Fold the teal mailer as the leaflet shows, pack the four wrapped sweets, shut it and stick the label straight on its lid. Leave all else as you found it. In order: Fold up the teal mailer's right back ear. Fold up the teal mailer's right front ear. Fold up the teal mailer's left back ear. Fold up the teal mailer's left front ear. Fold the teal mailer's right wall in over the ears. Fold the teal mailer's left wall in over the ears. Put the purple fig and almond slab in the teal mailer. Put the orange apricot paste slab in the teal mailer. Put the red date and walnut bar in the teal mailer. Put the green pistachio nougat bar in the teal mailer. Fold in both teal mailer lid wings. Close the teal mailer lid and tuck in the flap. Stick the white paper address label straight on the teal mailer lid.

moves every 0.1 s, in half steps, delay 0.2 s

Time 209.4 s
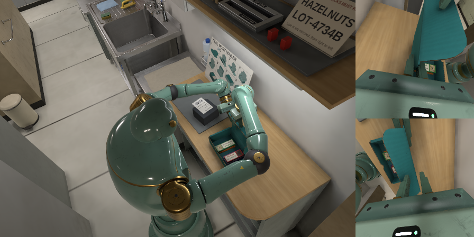C551 R547752428505600501593495536035e543708356 L535774443526558422407493464008e454749499

R493524500
L502498501499496502514
L502498501499496502509
hold
hold
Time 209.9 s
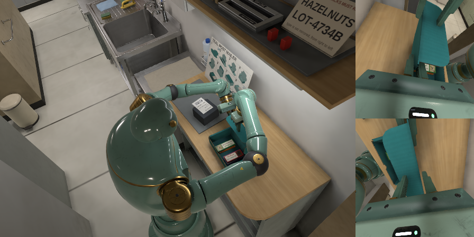C551 R545758428497600498593504537038e542711357 L535774443526557422407493463018e454749499

L496500502500500500513
L486498508
L479494515501500498521
L476490525
L476486537
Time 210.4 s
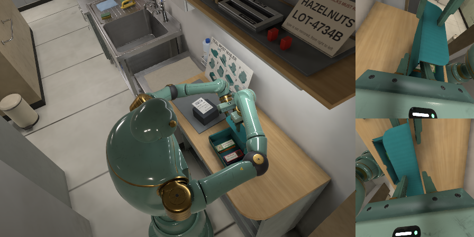C551 R545759428496600498593504537039e542711357 L534774445527557423408493463040e451748500

L476480548
L477478558500502500496
L478480568
R497508501500500500503 L501506557515500502483
R494516499 L542544532544502505500
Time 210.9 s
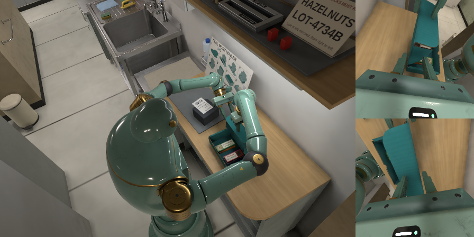C551 R545759428496600497593504537039e542711357 L527769457527557423407494463036e444743505

R483522497500500500494 L572566489548502505510
R474522494 L580568448530500504500
R463520492 L576568420512500500517e578544440
R457520493 L574568407e575546429
R457526493 L572568403501498498526e570540423
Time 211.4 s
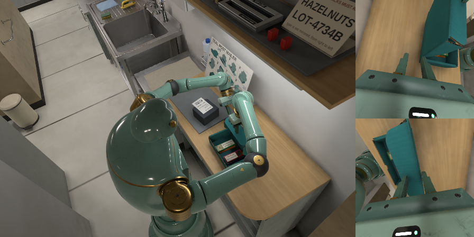C551 R541762426497600497593504537036e543713356 L540782457524576440407500463047e462746497

R457530493 L568566401e566532421
R460534493503500499503 L540552417
R463538496504500493500 L503526448
R463542496507500481500 L483506478
R462544494513500466500e496532495 L485500494
